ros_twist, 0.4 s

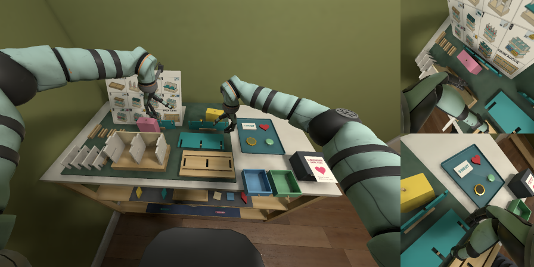R 572 -75 935, 0 58 -82, -3 -81 -58, 55, tips 13 6 104, 17 73 105, 3 73 105. L 580 186 1014, -2 -55 -84, -3 -84 55, 79, tips 12 7 104, 18 -85 105, 3 -85 106. Base. Camera 132 3 1386, 66 3 -75, 4 -100 0

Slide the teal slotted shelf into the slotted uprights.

right_twist: {linear: {x: 0.009, y: -0.014, z: 0.003}, angular: {x: -0.07, y: -0.03, z: -0.01}}
right_gripper: {position: 0.055}
right_thumb: {thumb_x: 0.000, thumb_y: 0.000, thumb_z: 0.000}
right_index: {index_x: 0.000, index_y: 0.000, index_z: 0.000}
right_middle: {middle_x: 0.000, middle_y: 0.000, middle_z: 0.000}
left_twist: {linear: {x: 0.000, y: 0.000, z: 0.000}, angular: {x: 0.00, y: 0.00, z: 0.00}}
left_gripper: {position: 0.079}
left_thumb: {thumb_x: 0.000, thumb_y: 0.000, thumb_z: 0.000}
left_index: {index_x: 0.000, index_y: 0.000, index_z: 0.000}
left_middle: {middle_x: 0.000, middle_y: 0.000, middle_z: 0.000}
cmd_vel: {linear: {x: 0.000, y: 0.000}, angular: {z: 0.000}}
